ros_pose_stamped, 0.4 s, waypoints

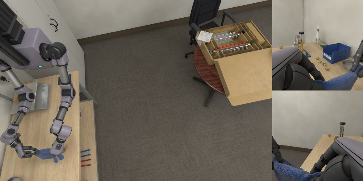R 645 -56 254, 4 65 -76, 98 12 15, 0, tips 12 35 125, 21 52 126, 5 45 63, -12 43 56, -28 40 51. L 641 65 255, 3 -65 -76, -98 13 -15, 0, tips 13 -38 126, 21 -57 127, 5 -44 67, -12 -41 59, -28 -39 54. Base. Camera 776 785 1386, -45 -5 -89, 7 99 -9
right_pose: {position: {x: 0.6451, y: -0.0555, z: 0.2541}, orientation: {x: -0.601, y: -0.720, z: -0.277, w: 0.207}}
right_gripper: {position: 0.0000}
right_thumb: {thumb_x: 0.0124, thumb_y: 0.0349, thumb_z: 0.1253}
right_index: {index_x: 0.0208, index_y: 0.0516, index_z: 0.1260}
right_middle: {middle_x: 0.0050, middle_y: 0.0448, middle_z: 0.0627}
right_ring: {ring_x: -0.0118, ring_y: 0.0430, ring_z: 0.0557}
right_little: {little_x: -0.0277, little_y: 0.0400, little_z: 0.0507}
left_pose: {position: {x: 0.6406, y: 0.0648, z: 0.2550}, orientation: {x: 0.597, y: -0.722, z: 0.280, w: 0.209}}
left_gripper: {position: 0.0000}
left_thumb: {thumb_x: 0.0126, thumb_y: -0.0380, thumb_z: 0.1261}
left_index: {index_x: 0.0212, index_y: -0.0568, index_z: 0.1274}
left_middle: {middle_x: 0.0050, middle_y: -0.0444, middle_z: 0.0666}
left_ring: {ring_x: -0.0116, ring_y: -0.0412, ring_z: 0.0592}
left_little: {little_x: -0.0275, little_y: -0.0394, little_z: 0.0536}
base: {forward: 0.0000, left: 0.0000, turn_left: 0.000}

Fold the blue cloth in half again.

right_pose: {position: {x: 0.6457, y: -0.0558, z: 0.2536}, orientation: {x: -0.601, y: -0.720, z: -0.278, w: 0.207}}
right_thumb: {thumb_x: 0.0164, thumb_y: 0.0506, thumb_z: 0.1195}
right_index: {index_x: 0.0201, index_y: 0.0367, index_z: 0.1198}
right_middle: {middle_x: 0.0050, middle_y: 0.0446, middle_z: 0.0629}
right_ring: {ring_x: -0.0116, ring_y: 0.0425, ring_z: 0.0559}
right_little: {little_x: -0.0271, little_y: 0.0386, little_z: 0.0523}
left_pose: {position: {x: 0.6414, y: 0.0639, z: 0.2548}, orientation: {x: 0.597, y: -0.722, z: 0.281, w: 0.209}}
left_thumb: {thumb_x: 0.0156, thumb_y: -0.0520, thumb_z: 0.1221}
left_index: {index_x: 0.0203, index_y: -0.0443, index_z: 0.1234}
left_middle: {middle_x: 0.0050, middle_y: -0.0445, middle_z: 0.0661}
left_ring: {ring_x: -0.0117, ring_y: -0.0415, ring_z: 0.0583}
left_little: {little_x: -0.0278, little_y: -0.0393, little_z: 0.0530}
base: {forward: 0.0042, left: 0.0056, turn_left: 0.008}
